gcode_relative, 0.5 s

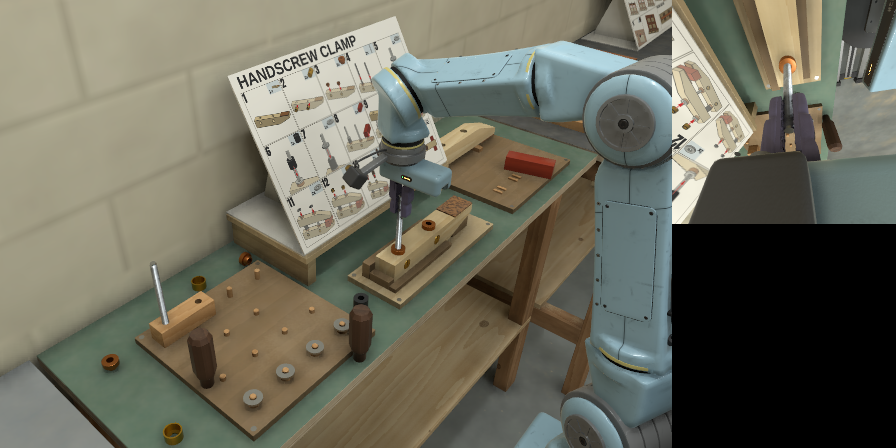R 465 -62 143, 0 -1 -100, -100 -2 0, 8. Base. Camera 14 614 665, 54 -62 -57, -76 -65 0

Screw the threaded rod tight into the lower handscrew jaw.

G91 G1 X-2.1 Y-5.1 Z-0.3 A0.1 B0.0 C-54.9 S0.3
